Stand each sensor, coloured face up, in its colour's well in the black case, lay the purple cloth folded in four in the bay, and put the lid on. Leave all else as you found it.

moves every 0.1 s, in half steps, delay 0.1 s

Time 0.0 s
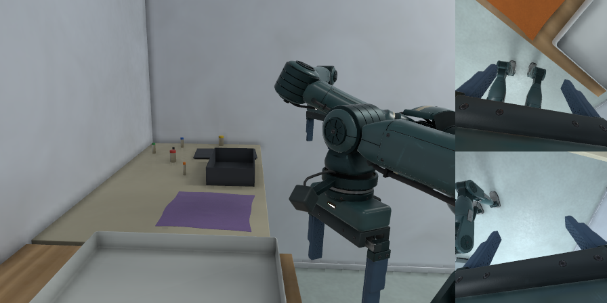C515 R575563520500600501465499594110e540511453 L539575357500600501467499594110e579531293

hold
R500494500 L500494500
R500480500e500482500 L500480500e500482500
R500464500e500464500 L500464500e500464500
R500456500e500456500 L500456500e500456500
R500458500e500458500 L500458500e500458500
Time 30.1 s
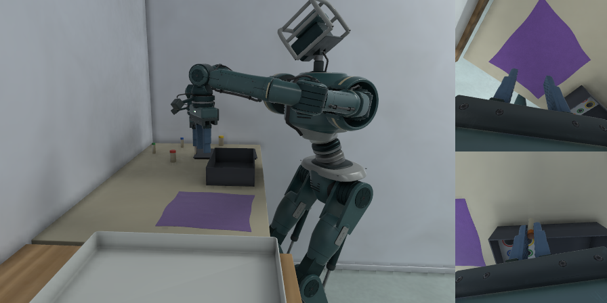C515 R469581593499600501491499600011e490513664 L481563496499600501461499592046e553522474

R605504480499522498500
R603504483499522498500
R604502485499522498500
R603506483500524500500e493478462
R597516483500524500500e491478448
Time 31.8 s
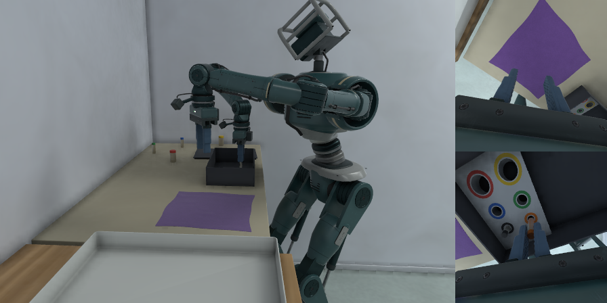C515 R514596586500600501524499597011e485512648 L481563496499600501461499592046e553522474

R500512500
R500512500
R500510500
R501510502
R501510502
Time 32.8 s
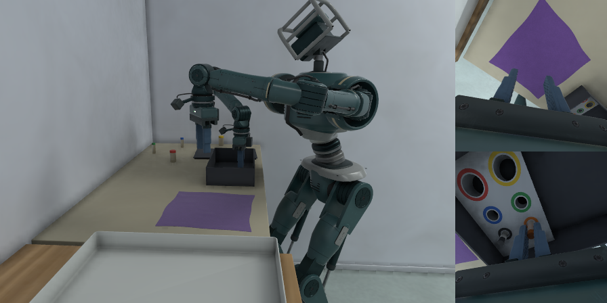C515 R514602586500600501524499597011e484516646 L481563496499600501461499592046e553522474

R500510500
R500512500
R500512500
R500510500
R500500500
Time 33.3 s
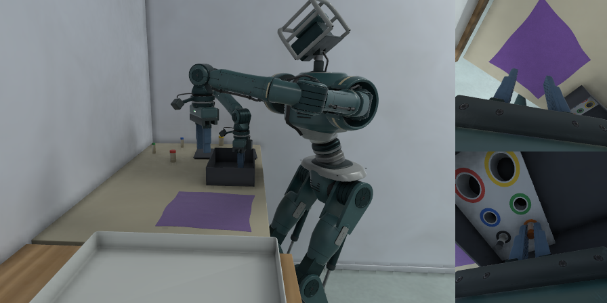C515 R514605586500600501524499597011e484518646 L481563496499600501461499592046e553522474

hold
hold
hold
hold
hold
R502500499500500500515
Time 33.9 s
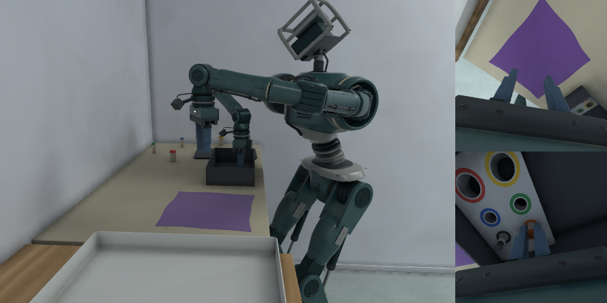C515 R514605586500600501524499597011e484518646 L481563496499600501461499592046e553522474

R502500499500500500510
R500500500
hold
R500490500
R499466498
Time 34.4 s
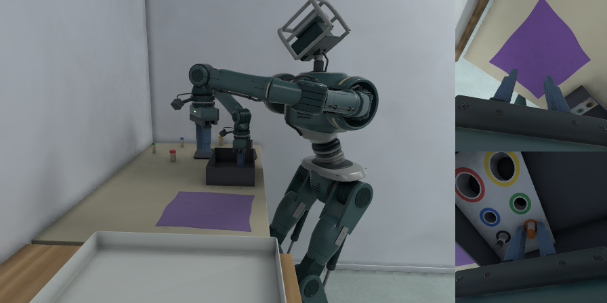C515 R514604586500600501524499597021e484518646 L481563496499600501461499592046e553522474

R492440502500500500540
R479422514501498502540
R459430531501494504540
R435458550502490506533
R419486565502486508500e534506588
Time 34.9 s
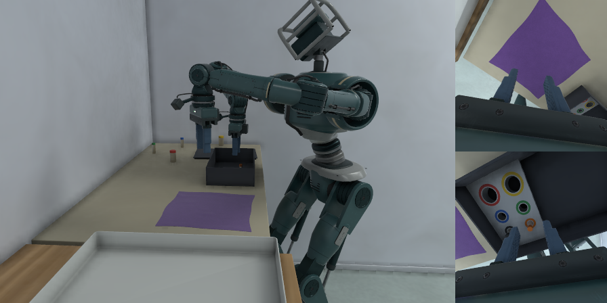C515 R507588590498600501521499598045e488510656 L481563496499600501461499592046e553522474

R414498570503486510500e537512585
R414500570503486510500
R410500572503486510500
R410500570503486510500
R412500569501486512500e537538556
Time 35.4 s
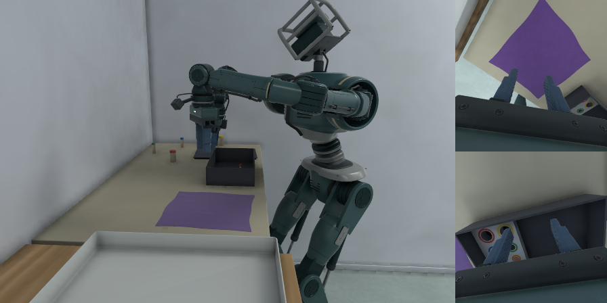C515 R486587608491600502509499600065e498515680 L481563496499600501461499592046e553522474

R413500567501486512500
R413500567501486510500
R413500567501486510500
R414498564501486510500
R413498567501486510500
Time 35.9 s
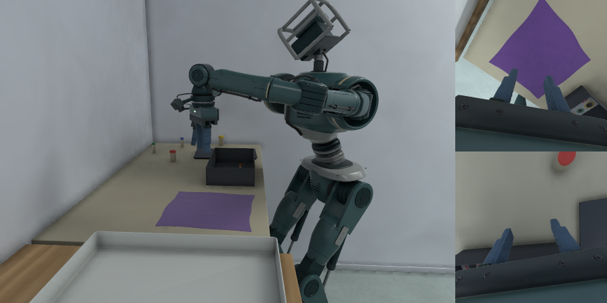C515 R459587628480598500494499600065e507523692 L481563496499600501461499592046e553522474

R412502569501486510500
R415512566499486511500
R422526560499486511500
R440536544500488508500e494502495
R465542525
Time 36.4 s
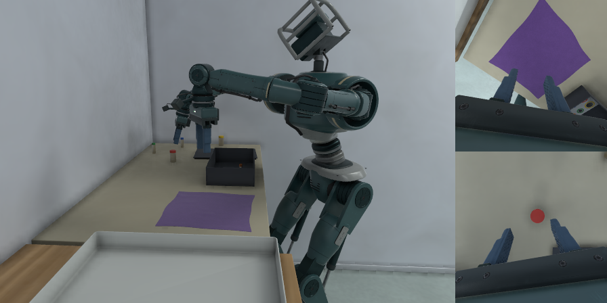C515 R438590645473596496482499598065e510527695 L481563496499600501461499592046e553522474

R488536508
R498520501501500502500
hold
hold
hold
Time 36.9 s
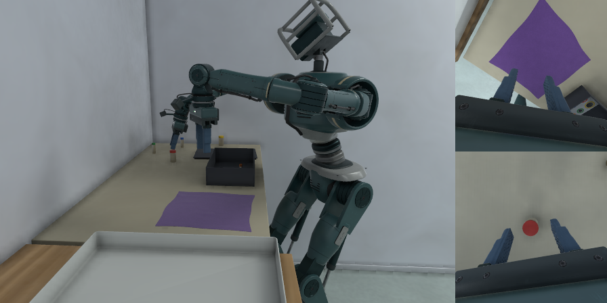C515 R434597648471596496480498598065e508527693 L481563496499600501461499592046e553522474

R499518498498500501478
R499534496
R499540496
R499538498
R500524500
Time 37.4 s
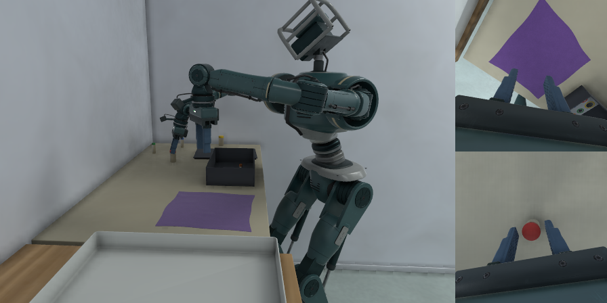C515 R433604647471595495480499598043e507528692 L481563496499600501461499592046e553522474

hold
hold
R502500499500500500460
R500500500500500500460
R500500500500500500462
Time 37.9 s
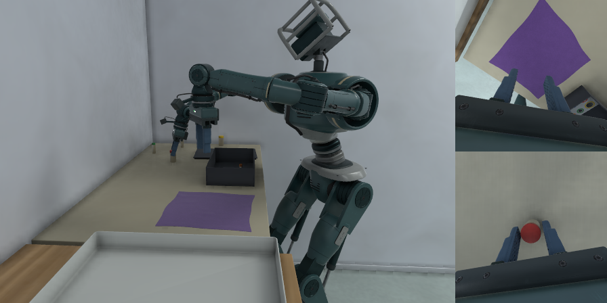C515 R434606647471595495480499598034e506529692 L481563496499600501461499592046e553522474

hold
hold
hold
R500478500500496500500
R500452500500492500500
R502428493500488500500
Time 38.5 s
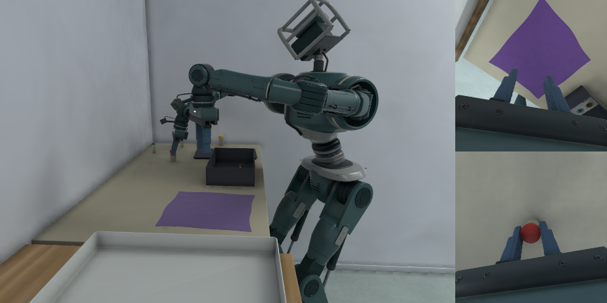C515 R434604647471595495478499598029e507529692 L481563496499600501461499592046e553522474

R508414485500486500500
R523418464500482500500
R540436445499480498500
R553460431501482498500
R557480423500482500500
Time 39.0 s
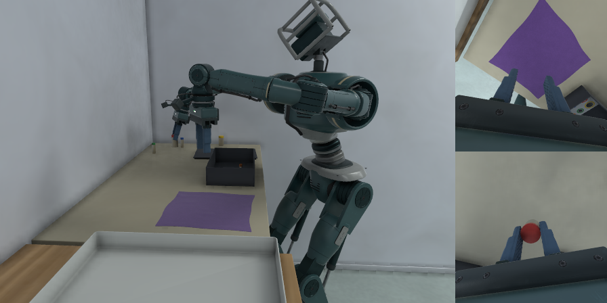C515 R437585642472595491466499594029e510526695 L481563496499600501461499592046e553522474

R560490418500484500500e488486489
R562496418500484500500e482480482
R562498418500484500500e479480479
R562500418499486498500
R564500417499486498500
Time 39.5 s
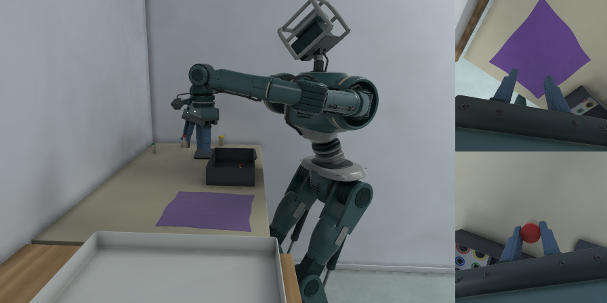C515 R455581618473595487450498586029e506522691 L481563496499600501461499592046e553522474

R564500417498484501500
R566500417498484501500
R567500416499484498500e462472440
R565496415500484500500e462470432
R562496418500484500500e464476427
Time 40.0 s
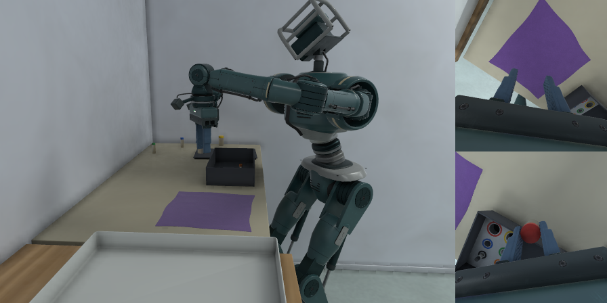C515 R474581595476596483438499578029e496516677 L481563496499600501461499592046e553522474

R558504421499484498500e467482420
R554516426498486499500e470490425
R537540448498490501500
R518562474
R506562492
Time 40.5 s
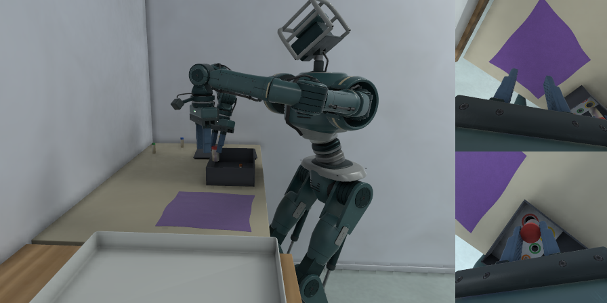C515 R488583576478596480428499570029e487513657 L481563496499600501461499592046e553522474

R502546499
R501524502
hold
hold
hold
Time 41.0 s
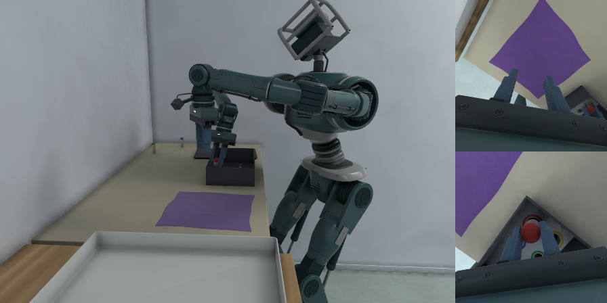C515 R489596574479595479428499569029e485519654 L481563496499600501461499592046e553522474

R498504501
R498508499
R498510499
R500512500
R501512502
R501510502
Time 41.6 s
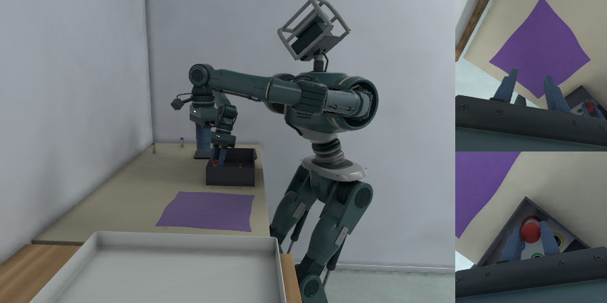C515 R489598574479596479428499569029e485520653 L481563496499600501461499592046e553522474

R500510500
R500512500
R500512500
R500512500
R500510500
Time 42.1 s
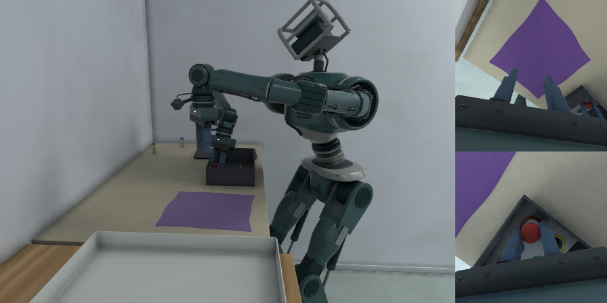C515 R489601574479595479428499569029e484522653 L481563496499600501461499592046e553522474

R500510500
R500510500
R500510500
R500510500
R500510500e499502496
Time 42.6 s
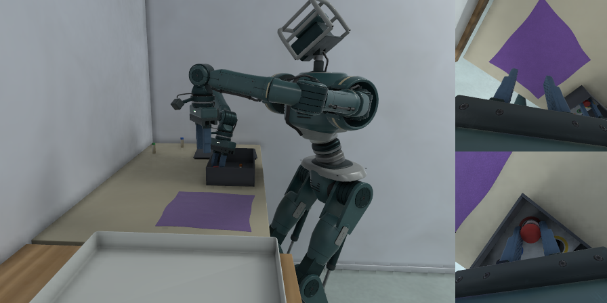C515 R489604574479595479428499569029e484524652 L481563496499600501461499592046e553522474

R500500500
hold
hold
hold
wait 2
R498500501500500500515
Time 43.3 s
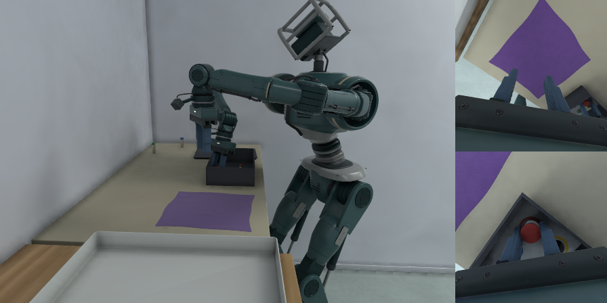C515 R489605574478595479428499569029e484523652 L481563496499600501461499592046e553522474

R498500501500500500510
hold
hold
R500496500
R502476499
R501450504500500500525
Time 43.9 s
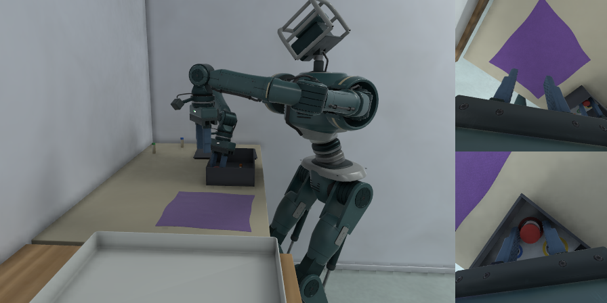C515 R488604574478595479428499569039e484523652 L481563496499600501461499592046e553522474

R497428518500506500500
R492420536500514500500
R484440567500526500500
R477470594500540500500
R475488607500546500500
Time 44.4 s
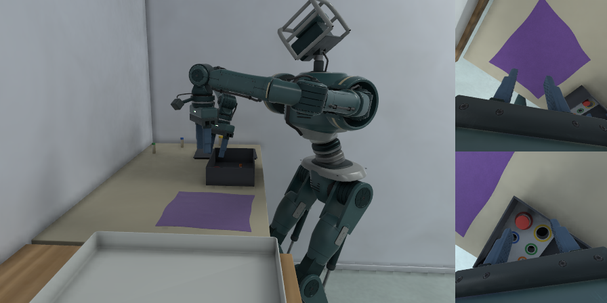C515 R487587582476595482436499577064e489516664 L481563496499600501461499592046e553522474

R475494607500548500500
R474492605501546502500e559518583
R471490608502546501500
R473490608502546499500
R475490609500546500500
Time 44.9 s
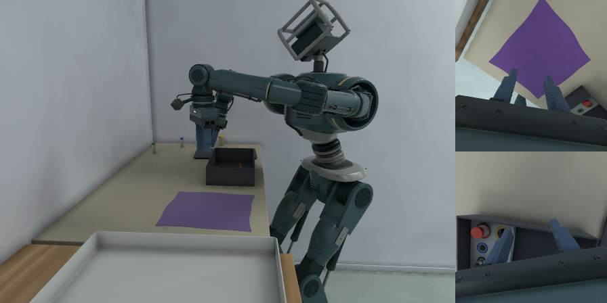C515 R479584611470595493475499597064e505522689 L481563496499600501461499592046e553522474

R480490610501546502500
R482492611502546501500
R486494612502546501500
R491494613502546501500
R497496613502548501500
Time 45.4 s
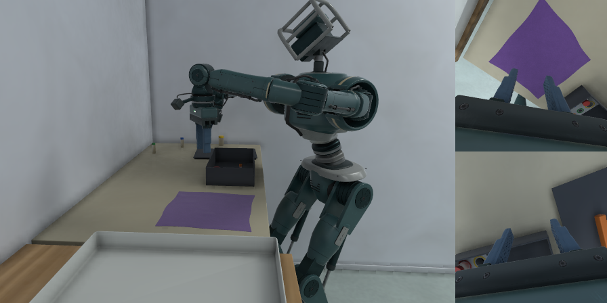C515 R474582641469595506518499598064e525534705 L481563496499600501461499592046e553522474

R501500612502548501500e565542517
R505502613502548501500e567540514
R510504614502548501500e563538509
R516506614502548499500e557534504
R519506611502548499500
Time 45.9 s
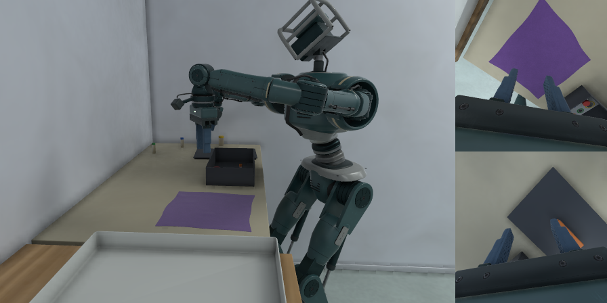C515 R475581669474595519556499583064e545546710 L481563496499600501461499592046e553522474

R524508612502550501500e553506503
R528510611502548501500e553498503
R529508608502548499500e545488504
R529508608502546499500
R528510606502544501500
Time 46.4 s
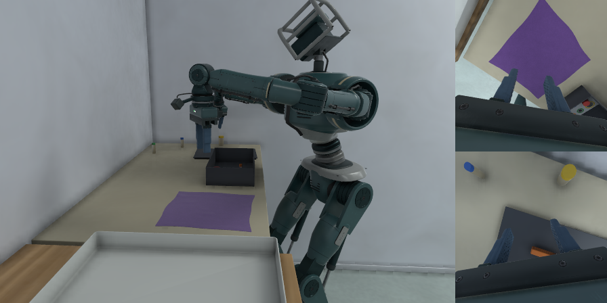C515 R482584703487595530589498545064e559548711 L481563496499600501461499592046e553522474

R530514604502544501500
R528526596502544499500e514506498
R526538584502540499500e510510497
R517544553502524499500e508508498
R509544524e506506498
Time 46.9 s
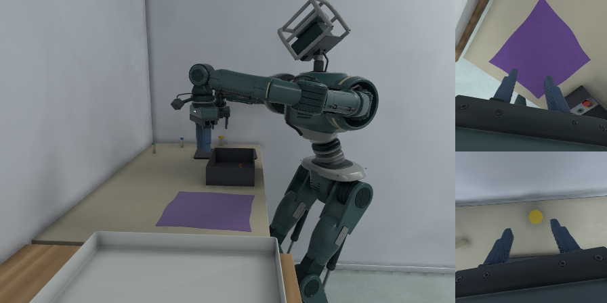C515 R489589728499594533600498508064e565548711 L481563496499600501461499592046e553522474

R502526506
R500508500
hold
hold
R501518496501500502478
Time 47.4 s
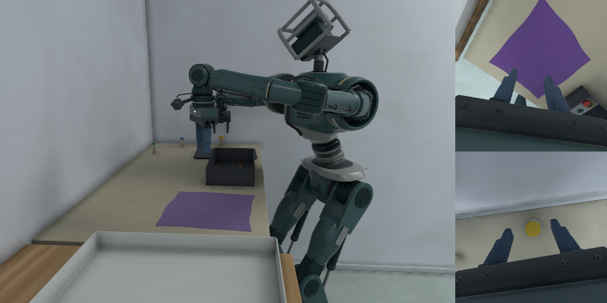C515 R491596733501594534600498502064e566549711 L481563496499600501461499592046e553522474

R502538493
R501544496e501508498
R499538498e499508498
R500522500e499508498
R500508500e500502500
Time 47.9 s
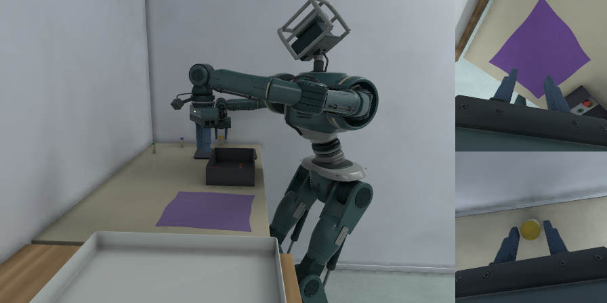C515 R491605732501594534600499502042e566550710 L481563496499600501461499592046e553522474

hold
R500498500500500500460
R500498500500500500460
R500500500500500500463
hold
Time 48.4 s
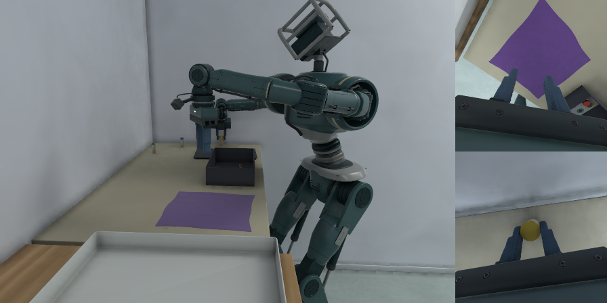C515 R491605732501594534600499501030e566551710 L481563496499600501461499592046e553522474

hold
hold
R500478500500508500500
R499452498500516500500e488498501
R501426489500526500500
R504410478500534500500e477466509
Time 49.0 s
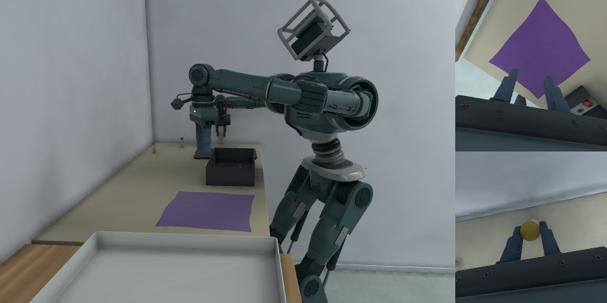C515 R491598731504594534600499493029e565550710 L481563496499600501461499592046e553522474

R506416455502538499500e476444511
R504432428501542498500e469446509
R501460410499540498500e464448506
R499482396500538500500e459450503
R500494390500536500500e456458500 Le500498500
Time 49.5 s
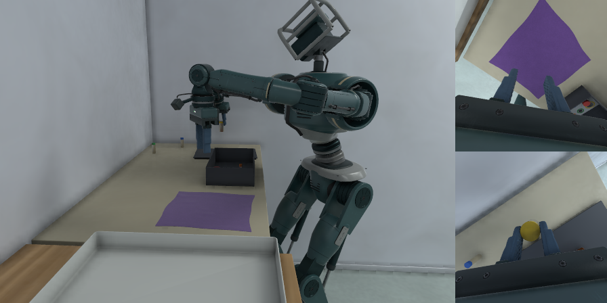C515 R492581714516594531590499457029e558538713 L481563496499600501461499592046e553522474

R501496387498534501500e451462497 Le500498500
R501498389498532501500e448466492
R502500391499532498500e441476490
R500502392499534498500
R499502394498534501500
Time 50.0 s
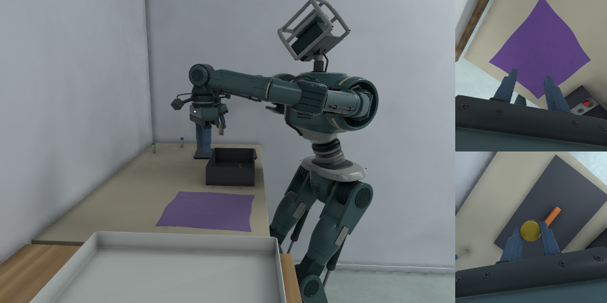C515 R492580687524594526575499434029e544529711 L481563496499600501461499592046e553522474

R499502396498534501500
R499502396500532500500
R499502394500532500500
R500502390498534501500
R498502390498534501500
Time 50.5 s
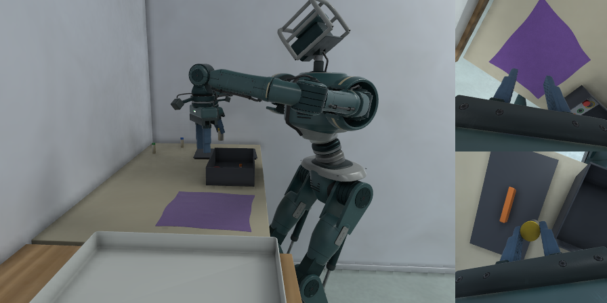C515 R492581654531594516547499412029e525532705 L481563496499600501461499592046e553522474

R496500391500532500500e427510455
R496500393500534500500e432506451
R496498393500534500500e434506444
R498498392498532501500
R500498392498532501500
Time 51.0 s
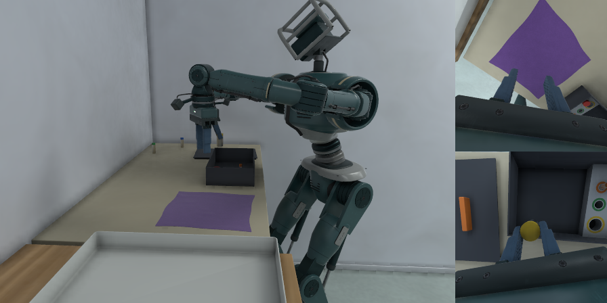C515 R491581624534594505518499402029e505535691 L481563496499600501461499592046e553522474

R499502394500534500500
R497504395500534500500
R497508395498534501500
R498516401498534501500
R499540430500522500500
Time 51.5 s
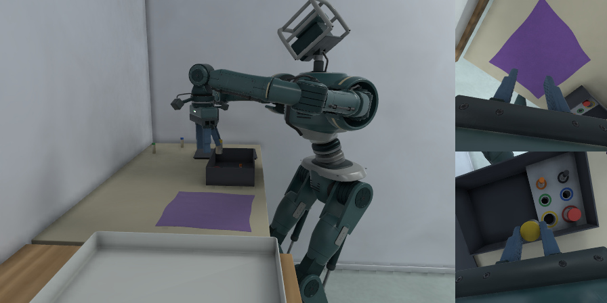C515 R490582595534594494486499401029e491538672 L481563496499600501461499592046e553522474

R499562461500510500500
R500562485
R499550498
R501528502
hold
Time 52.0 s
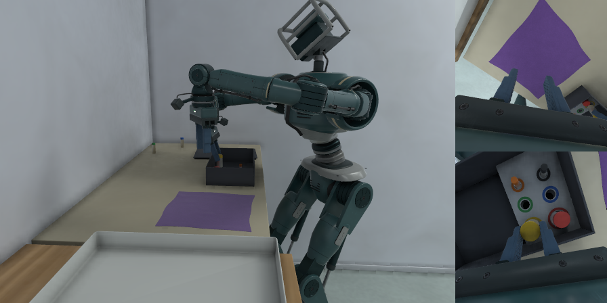C515 R491596587534594492478499402029e488545665 L481563496499600501461499592046e553522474

hold
R498498501
R494500500
R491502498
R496506499
R498510501
